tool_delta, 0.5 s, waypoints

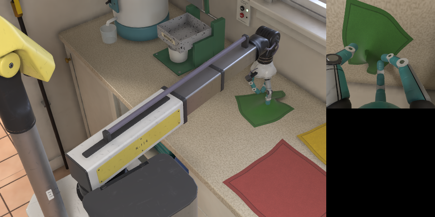R 312 1153 1338, 0 100 0, -24 0 97, 41, tips 0 -65 147, 9 5 147, -9 5 147. Camera 2114, -4 67 74, 100 6 0

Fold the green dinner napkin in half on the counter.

R500500547500500500499t500500500i501500500m500501500
